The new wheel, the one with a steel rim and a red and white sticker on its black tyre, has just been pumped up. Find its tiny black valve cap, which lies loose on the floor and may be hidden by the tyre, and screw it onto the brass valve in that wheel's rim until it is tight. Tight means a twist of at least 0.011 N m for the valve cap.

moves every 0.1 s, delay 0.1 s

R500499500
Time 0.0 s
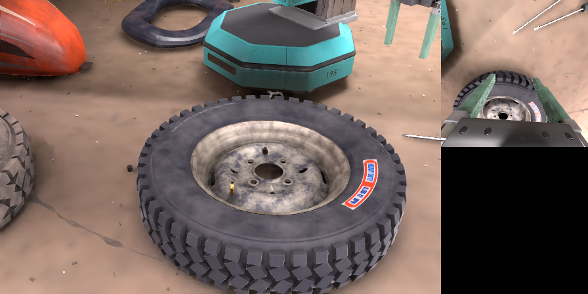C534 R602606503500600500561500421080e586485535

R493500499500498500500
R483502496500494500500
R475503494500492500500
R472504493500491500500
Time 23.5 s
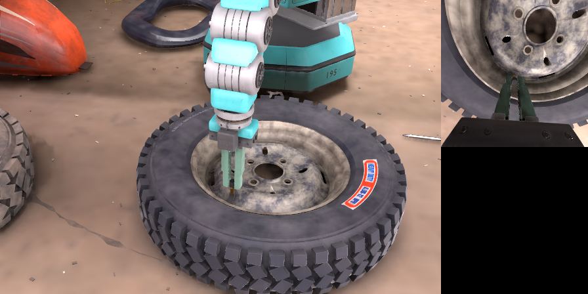C534 R507648436500600501591500458011e525553489

R500500499499522500500
R500500499500524500500
R500500499500525500500
R500500499499526500500
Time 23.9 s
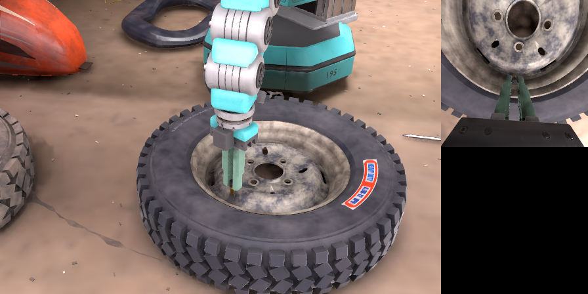C534 R507648436500600501571500430011e525553489

R500500499499528500500e497496498
R500500499500529500500
R499500500500530500500
R500500500500531500500e501502500
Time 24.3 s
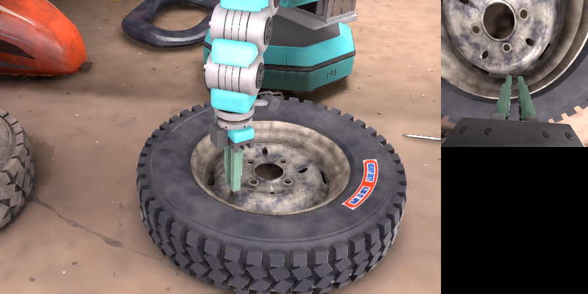C534 R507648436500600500535500406011e525553489

R500500500500532500500
R500500500500532500500
R500500500499532500500e500503500
R500499500499532500500e497497499
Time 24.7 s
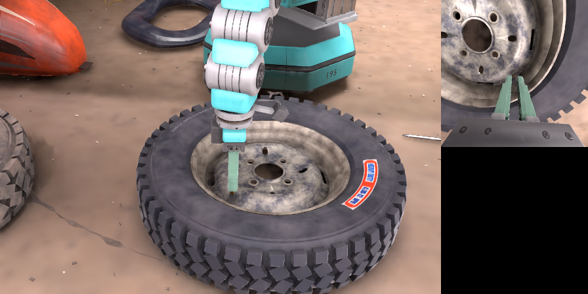C534 R507648436500600500488500401011e525553489

R499499500500532500500
R499500500500532500500
R499500500500532500500e499504499
R500500500500532500500e497500498
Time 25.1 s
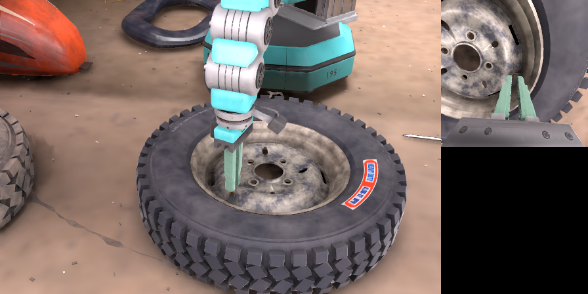C534 R507648436501600500443500418011e524553489

R499499500500531500500
R500499500500529500500
R500499500500528500500e499501498
R500499499500528500500
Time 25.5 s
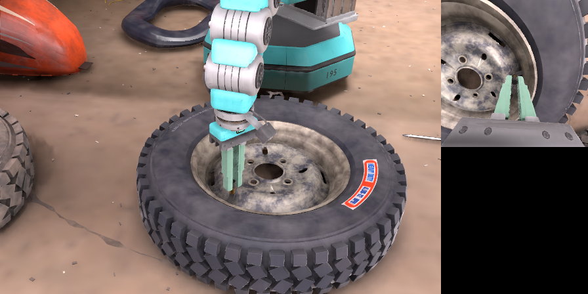C534 R507649436501600500411501455011e524552489

R499499499500526500500
R500499499500524501500
R500499500500523501500
R499499500500521500500
